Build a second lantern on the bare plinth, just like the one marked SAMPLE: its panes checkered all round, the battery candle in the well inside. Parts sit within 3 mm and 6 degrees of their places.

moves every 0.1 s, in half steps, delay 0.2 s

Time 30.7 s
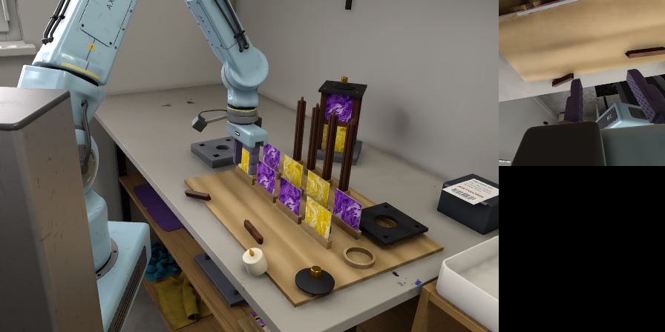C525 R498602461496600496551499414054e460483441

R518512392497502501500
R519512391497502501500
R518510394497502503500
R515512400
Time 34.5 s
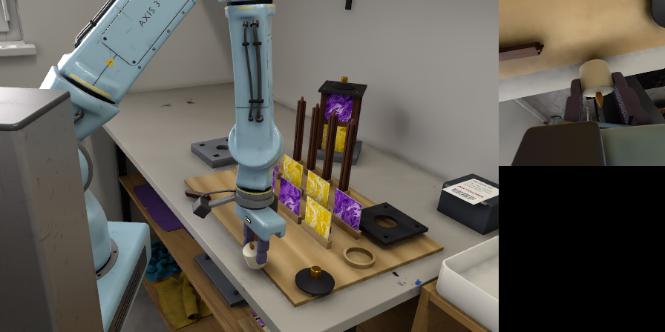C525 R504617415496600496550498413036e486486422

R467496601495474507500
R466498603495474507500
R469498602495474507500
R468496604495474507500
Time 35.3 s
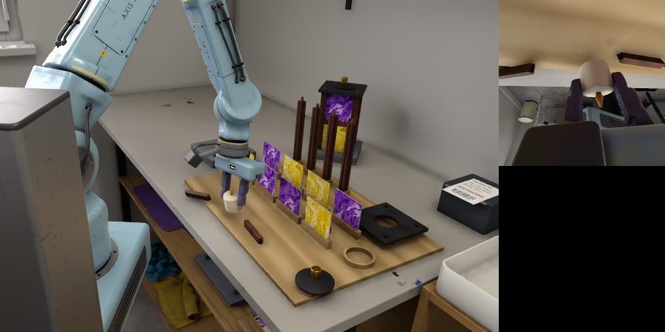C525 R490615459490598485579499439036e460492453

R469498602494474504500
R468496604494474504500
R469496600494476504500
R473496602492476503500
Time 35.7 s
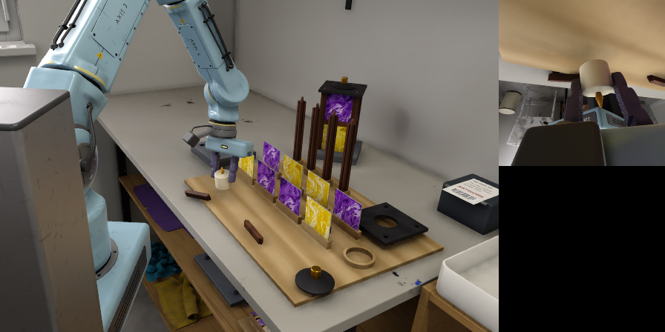C525 R482614485491597477591499458036e452498463

R479498602492474503500
R488498604492474503500
R494496604492474503500
R500498600492476503500
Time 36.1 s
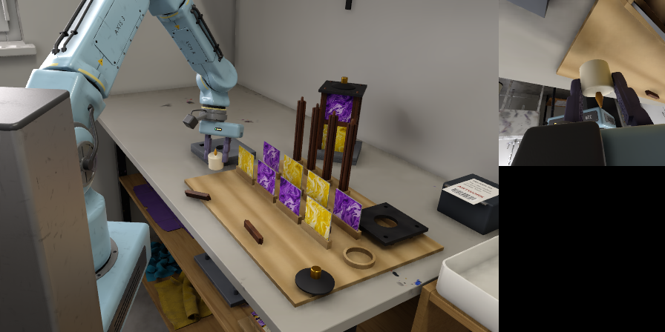C525 R477613507493595470597499477036e448509473

R506498592495478502500
R509498585496480500500
R508498576496482500500
R508500567496484500500
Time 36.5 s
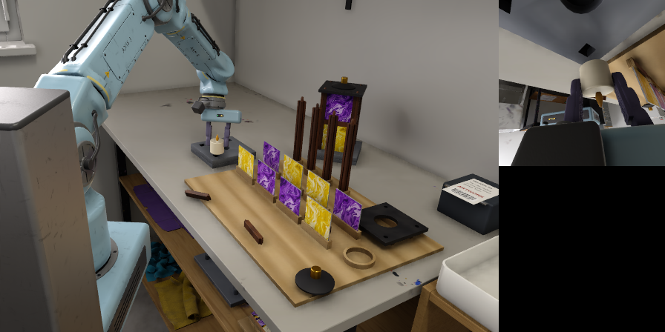C525 R478612526497593464600500492036e449525481

R508510547496488500500
R503520528
R502518512500498500500
R501510503
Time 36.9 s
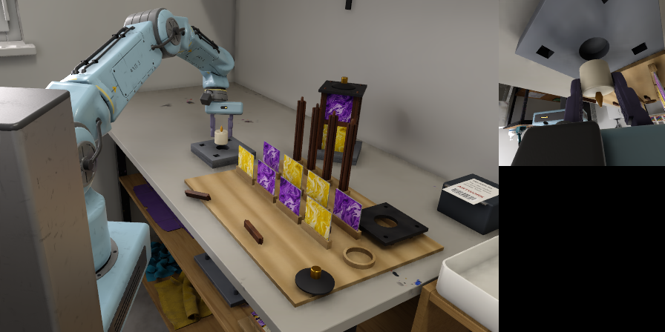C525 R479614539501592461600500503036e452540487

hold
hold
hold
hold
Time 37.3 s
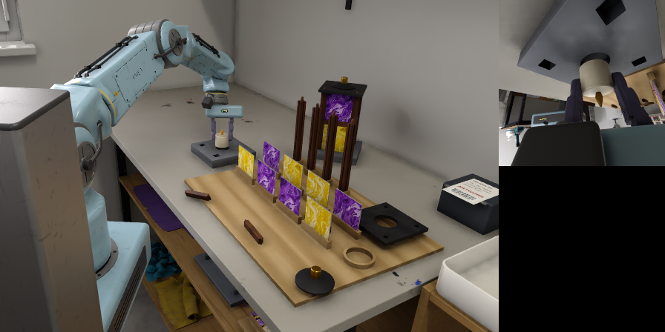C525 R479616539501592461600500503036e452542487

R504500502497500501500
R506500502
R504506502
R502508501
R502510501
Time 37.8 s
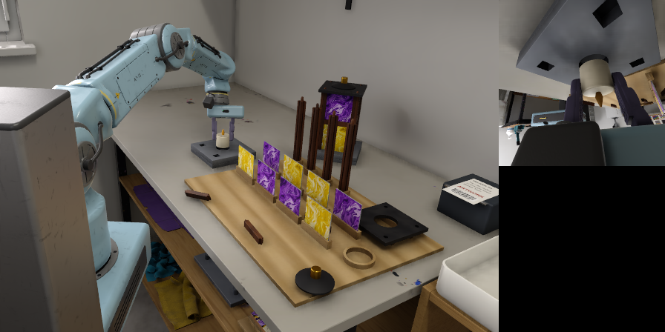C525 R480616540501592460600501503036e453544487

R500510500
R500510500
R500510500
R500510500
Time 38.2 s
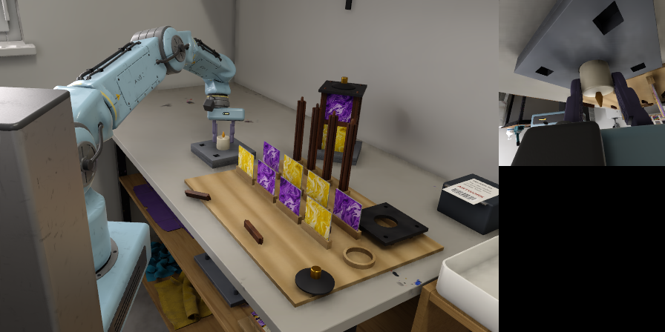C525 R480618540501592460600501503036e453546487

R500510500
R500510500
R500508500
R500504500
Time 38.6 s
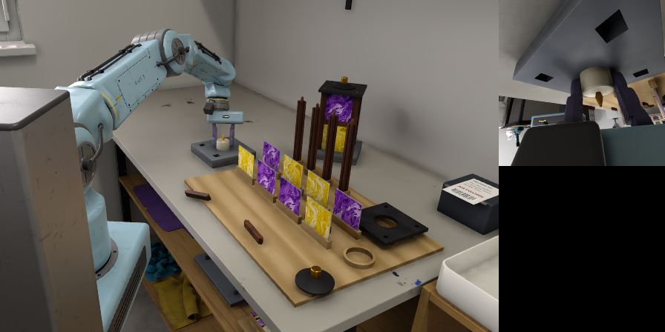C525 R480621540501592460600501503036e453547488

hold
hold
R500500500500500500500
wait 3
R500502500500500500518
hold
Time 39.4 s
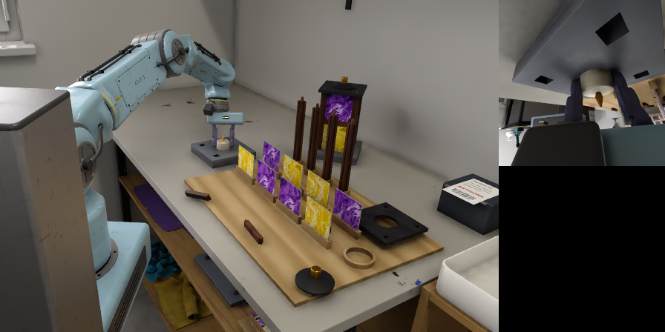C525 R480621540501592460600500503036e453547488

R500504500
hold
hold
R503502499499500502500
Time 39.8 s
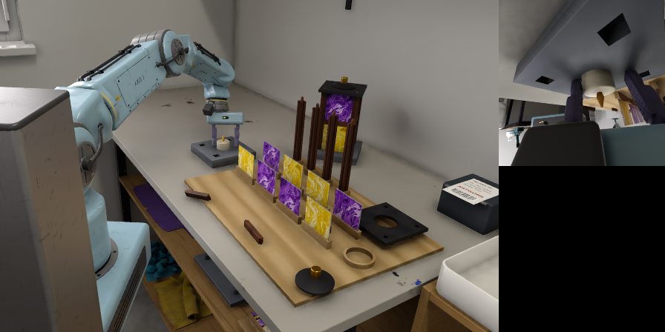C525 R480621540501592460600500503054e453547488

hold
hold
R498486499500500500477
R497466501
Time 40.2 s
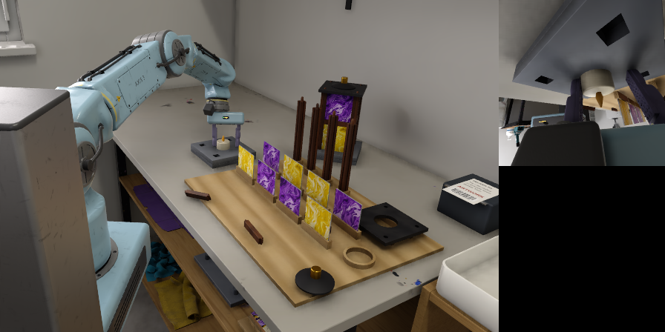C525 R480621540501591460600500503054e453547488

R497442503
R503428499
R521418492504494500500
R542420483508488501500
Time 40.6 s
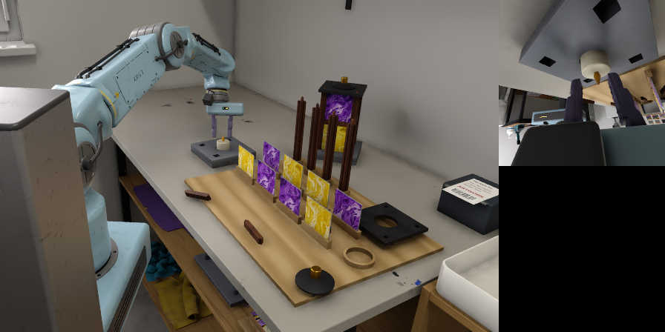C525 R480609540501592460600500503030e452541486

R567430477513484501500
R582446472517480501500
R588448468518478504500
R587448470520478504500
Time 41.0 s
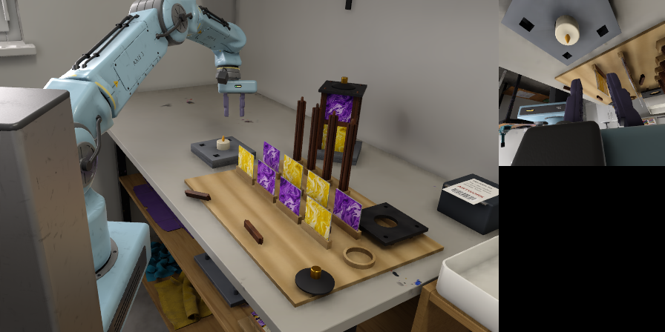C525 R493594535505595469599500515030e457525479

R589450471520478504500
R588450468519478506500
R585450470517478505500
R585450470517480505500
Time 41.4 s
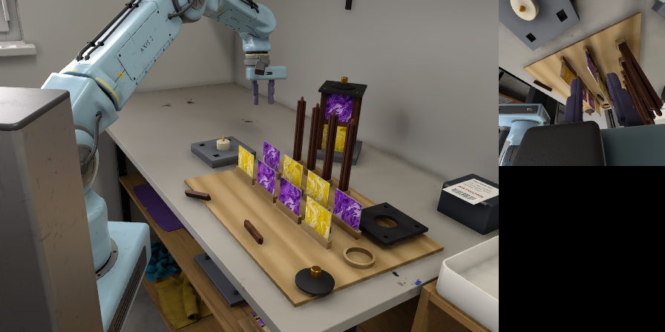C525 R513583529504599485595501532030e468514469

R580454472517480507500
R575460474517482507500
R549488482511488505500
R524510491506494502500
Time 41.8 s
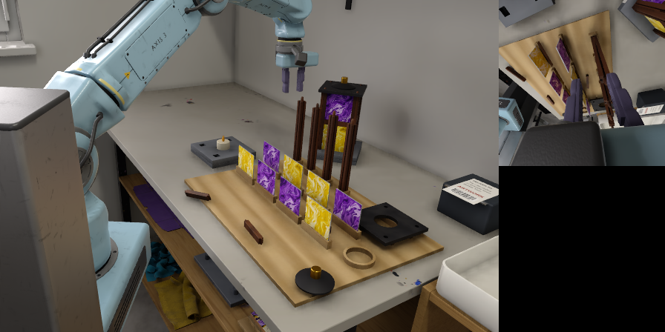C525 R531573522501600498589500546030e480510460

R507514499
hold
hold
hold
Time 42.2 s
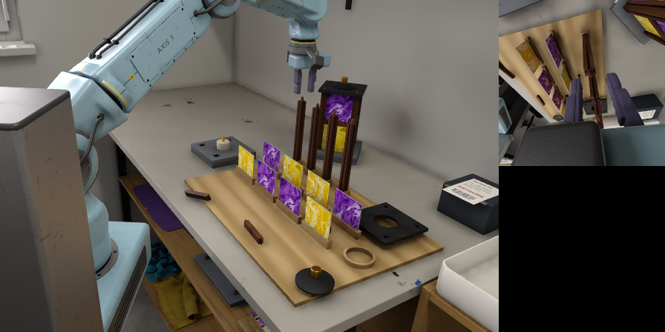C525 R534574521500600500587500549030e482511459

R502516501
R502532501
R502540501
R502538501
R502534501
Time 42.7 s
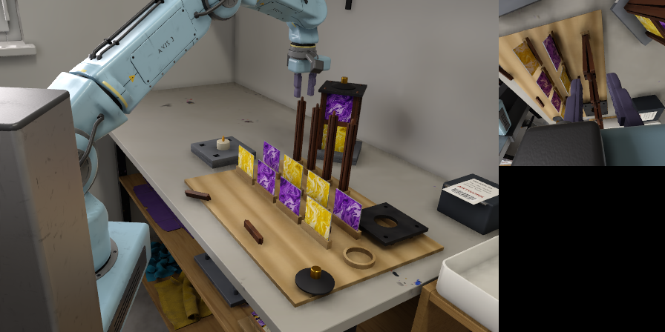C525 R534579521500600500587500549030e483513459

R504528502
R502514501
hold
hold
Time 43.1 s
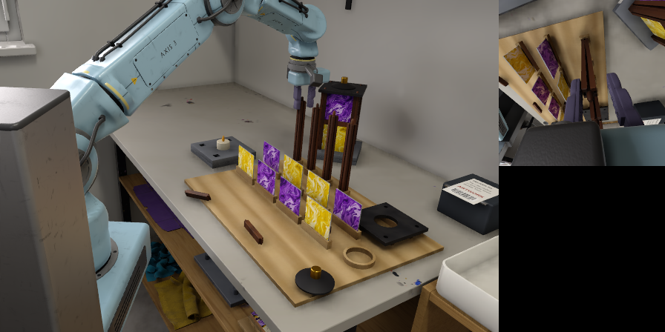C525 R535586521500600500587500549030e484515460

R500500500500500500477
hold
hold
hold
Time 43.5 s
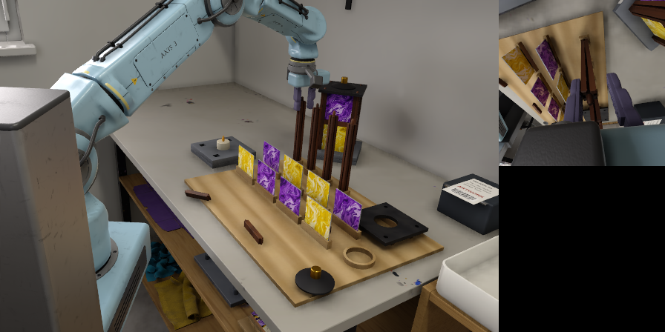C525 R534586521500600500587500549018e484515460

hold
hold
R500490500
R500472500
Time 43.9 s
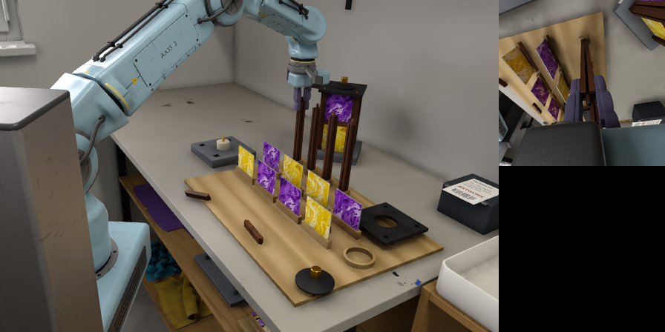C525 R534586521500600500587500549015e484515460

R497448501
R494426504
R473434517
R444466539498498499500
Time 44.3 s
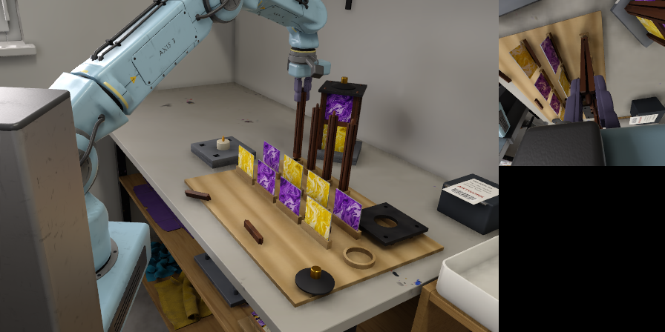C525 R534575522500600501587500549015e483512459

R421496557498496499500
R413510560500496500500
R414512558
R415512559500498500500
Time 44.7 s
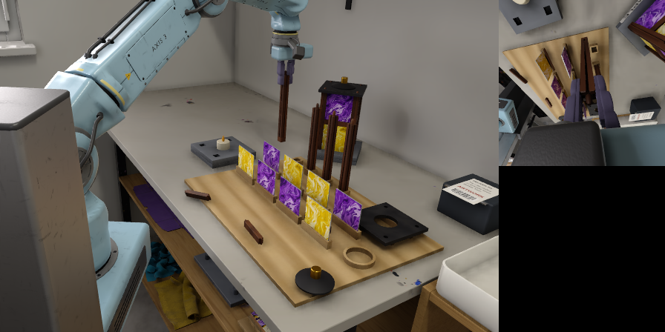C525 R518571532500600500586500550015e474511464

R413514560500496500500
R413512560
R420512554500498500500
R426512551
